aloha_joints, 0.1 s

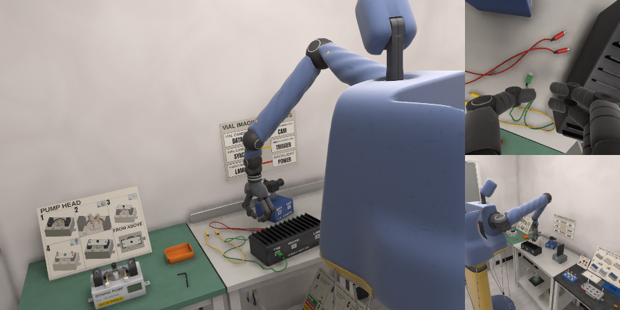R joints 112 13 -141 102 -41 13 -16, 752 -68 100, 0 1 -100, -98 -19 0, 21, tips 0 -22 159, 15 21 160, -15 21 160. Torso joints 827. Base. Camera -505 833 860, 81 -52 -29, -56 -82 -11
[1.955, 0.223, -2.466, 1.779, -0.718, 0.218, -0.287, 0.14, 0.000, -0.022, 0.159, 0.015, 0.021, 0.160, -0.015, 0.021, 0.160, 0.827, 0.000, 0.000, 0.000]

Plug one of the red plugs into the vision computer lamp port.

[1.994, 0.213, -2.530, 1.808, -0.657, 0.222, -0.666, 0.14, 0.000, -0.022, 0.159, 0.015, 0.022, 0.159, -0.015, 0.021, 0.160, 0.827, 0.000, 0.000, 0.000]
